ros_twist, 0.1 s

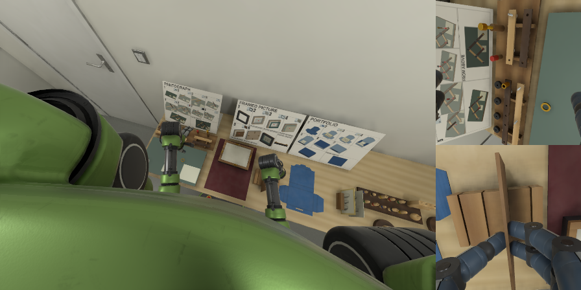R 347 -208 137, 0 0 -100, -2 100 0, 0, tips 0 -8 144, 12 6 146, -12 6 146. L 385 313 210, 53 -1 -85, -85 1 -53, 126, tips 0 75 145, 12 -74 147, -12 -74 147. Base. Camera 87 19 1017, 37 13 -92, 32 -95 0

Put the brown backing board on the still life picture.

right_twist: {linear: {x: -0.002, y: 0.000, z: 0.053}, angular: {x: 0.00, y: 0.00, z: 0.00}}
right_gripper: {position: 0.000}
right_thumb: {thumb_x: 0.000, thumb_y: 0.000, thumb_z: 0.000}
right_index: {index_x: 0.000, index_y: 0.000, index_z: 0.000}
right_middle: {middle_x: 0.000, middle_y: 0.000, middle_z: 0.000}
left_twist: {linear: {x: 0.000, y: 0.000, z: 0.000}, angular: {x: 0.00, y: 0.00, z: 0.00}}
left_gripper: {position: 0.126}
left_thumb: {thumb_x: 0.000, thumb_y: 0.000, thumb_z: 0.000}
left_index: {index_x: 0.000, index_y: 0.000, index_z: 0.000}
left_middle: {middle_x: 0.000, middle_y: 0.000, middle_z: 0.000}
cmd_vel: {linear: {x: 0.000, y: 0.000}, angular: {z: 0.00}}
